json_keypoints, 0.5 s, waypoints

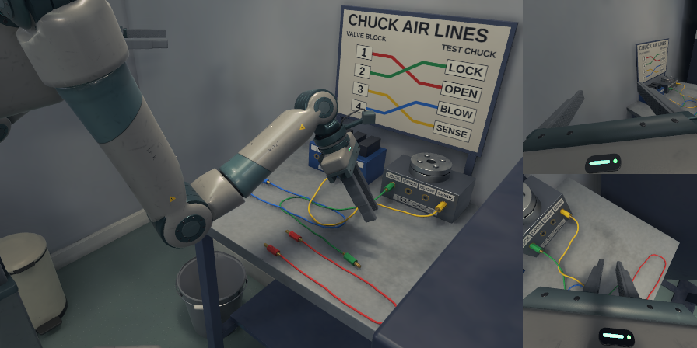R 552 -450 106, 20 -46 -86, -91 -41 0, 30. L 589 321 365, 84 -54 -7, -54 -84 -2, 128. Base. Camera -135 -795 629, 62 61 -50, 69 -72 -2
{"right": {"points": [527.6, -394.1, 210.0, 574.7, -439.3, 106.3, 529.5, -459.8, 106.5]}, "left": {"points": [488.5, 385.9, 373.5, 549.2, 259.1, 363.7, 629.3, 383.5, 366.3]}, "base": [0.0, 0.0, 0.000]}

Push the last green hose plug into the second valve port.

{"right": {"points": [503.7, -381.9, 166.4, 524.6, -450.1, 66.7, 475.0, -447.3, 66.8]}, "left": {"points": [488.5, 386.0, 373.4, 549.2, 259.1, 363.7, 629.3, 383.5, 366.3]}, "base": [0.1, 0.0, 0.000]}
